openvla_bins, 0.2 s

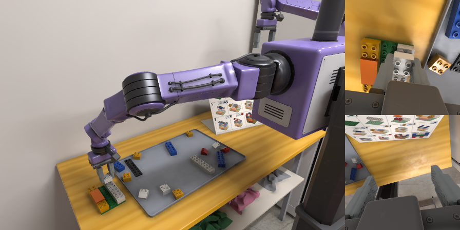R 473 -366 1142, 2 90 43, 88 -22 42, 94. L -259 242 862, 2 90 43, 78 -28 56, 31. Base. Camera 640, -2 -90 -43

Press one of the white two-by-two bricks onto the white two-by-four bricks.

128 128 128 128 128 128 255 129 130 130 128 128 128 57 128 128 128
